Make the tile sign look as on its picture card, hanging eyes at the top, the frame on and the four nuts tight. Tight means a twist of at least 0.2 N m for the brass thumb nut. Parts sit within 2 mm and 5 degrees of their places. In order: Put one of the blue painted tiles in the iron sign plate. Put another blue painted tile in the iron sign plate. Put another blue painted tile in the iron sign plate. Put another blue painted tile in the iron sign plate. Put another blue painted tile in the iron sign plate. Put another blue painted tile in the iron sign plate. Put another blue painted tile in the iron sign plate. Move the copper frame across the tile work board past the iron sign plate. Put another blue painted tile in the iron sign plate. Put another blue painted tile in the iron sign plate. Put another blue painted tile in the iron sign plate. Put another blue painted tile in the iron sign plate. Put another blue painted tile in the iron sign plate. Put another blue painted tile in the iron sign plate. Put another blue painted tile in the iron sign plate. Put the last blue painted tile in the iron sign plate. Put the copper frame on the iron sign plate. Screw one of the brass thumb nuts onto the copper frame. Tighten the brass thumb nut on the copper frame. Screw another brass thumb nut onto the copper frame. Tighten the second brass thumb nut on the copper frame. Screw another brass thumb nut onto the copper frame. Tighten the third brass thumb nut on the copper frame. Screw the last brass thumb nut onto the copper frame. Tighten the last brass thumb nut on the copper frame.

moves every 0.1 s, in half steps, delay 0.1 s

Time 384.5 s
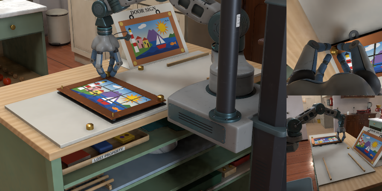C522 R457657703500600499470499405032t500474657i526500657m500526657r474500657e516567670

R500500500500378500500
R500500500500380500500e502508501
R500500500500406500500
R500500500502452501500
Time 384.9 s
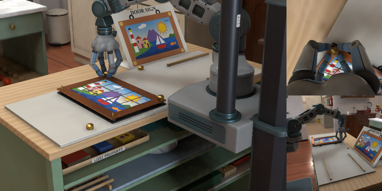C522 R457657703500600500555500416032t500474657i526500657m500526657r474500657e516568669

hold
hold
R500500500500500500500
R500500500
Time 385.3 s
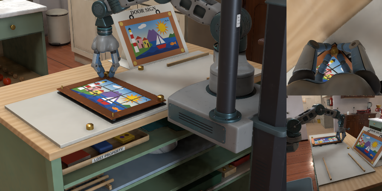C522 R457657703500600500571500430032t500474657i526500657m500526657r474500657e517569669

hold
Rt500504500i496500500m500495500r504500500
hold
Ri496500500m500495500r504500500
Rt500504500i496500500m500496500r505500500
R500500500500510500500t500501499i497500498m500496498r503500498
